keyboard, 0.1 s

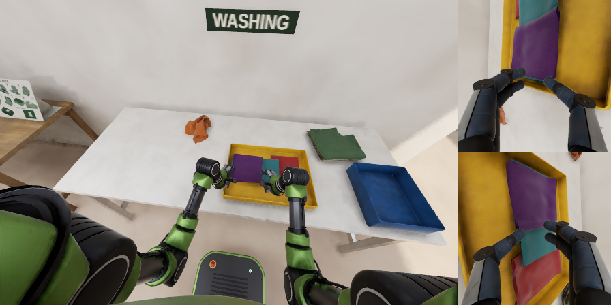R 184 735 401, -28 67 69, 10 -69 72, 31, tips 0 -24 145, 12 23 146, -12 24 147. L 10 736 423, 46 67 59, -10 70 -71, 30, tips 0 24 145, 12 -23 146, -12 -24 147. Base. Head 8 52. Camera 861, 0 79 61, 100 0 0

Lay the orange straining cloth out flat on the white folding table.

R> d1 s1 L> d1 s1 B 2 6 0.0
